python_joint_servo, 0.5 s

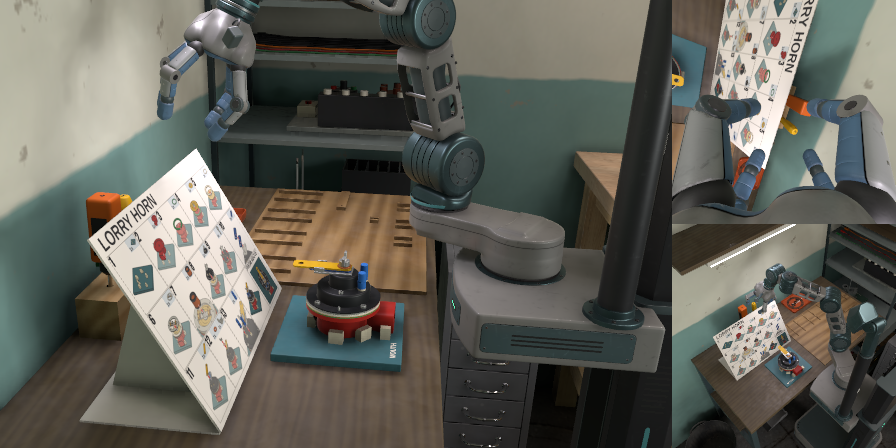R joints 29 -69 10 67 33 76 32, 597 154 357, 40 17 -90, 84 -45 29, 88, tips 0 -53 157, 53 0 157, 0 53 157, -53 0 157. Torso joints 582. Base. Camera 260 1147 582, 11 -93 -36, -99 -12 2
arm.servo_j([0.501, -1.201, 0.176, 1.167, 0.570, 1.329, 0.551])
arm.gripper.move(0.088)
arm.move_thumb(0.000, -0.053, 0.157)
arm.move_index(0.053, 0.000, 0.157)
arm.move_middle(0.000, 0.053, 0.157)
arm.move_ring(-0.053, 0.000, 0.157)
torso.move(0.582)
base.move(0.000, 0.000, 0.000)

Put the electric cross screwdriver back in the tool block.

arm.servo_j([0.555, -1.334, 0.044, 1.324, 0.574, 1.319, 0.534])
arm.gripper.move(0.094)
arm.move_thumb(0.000, -0.056, 0.157)
arm.move_index(0.057, 0.000, 0.157)
arm.move_middle(0.000, 0.056, 0.157)
arm.move_ring(-0.057, 0.000, 0.157)
